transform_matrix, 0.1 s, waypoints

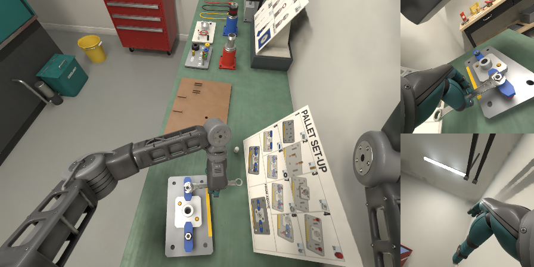R 604 -151 1692, 90 23 -37, 38 -1 92, 96, tips 15 -12 123, 21 106 124, 4 106 125, -13 107 122. L 375 -17 969, -2 1 -100, 98 20 -2, 12, tips 15 -32 124, 23 -59 126, 6 -59 125, -10 -43 56. Base. Head 6 60. Camera 226 7 1597, 49 5 -87, 11 -99 0
right matrix: -0.209 0.382 0.900 0.604 0.973 -0.010 0.230 -0.151 0.097 0.924 -0.370 1.692; gripper: 0.096; thumb: 0.015 -0.012 0.123; index: 0.021 0.106 0.124; middle: 0.004 0.106 0.125; ring: -0.013 0.107 0.122
left matrix: -0.200 0.980 -0.021 0.375 0.980 0.200 0.007 -0.017 0.011 -0.019 -1.000 0.969; gripper: 0.012; thumb: 0.015 -0.032 0.124; index: 0.023 -0.059 0.126; middle: 0.006 -0.059 0.125; ring: -0.010 -0.043 0.056
base: 0.000 0.000 0.000
head: 0.110 1.050

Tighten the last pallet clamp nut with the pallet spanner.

left matrix: -0.188 0.982 -0.021 0.377 0.982 0.188 0.005 -0.019 0.009 -0.020 -1.000 0.970; gripper: 0.000; thumb: 0.019 -0.056 0.115; index: 0.022 -0.047 0.121; middle: 0.005 -0.050 0.120
base: 0.001 0.000 0.000
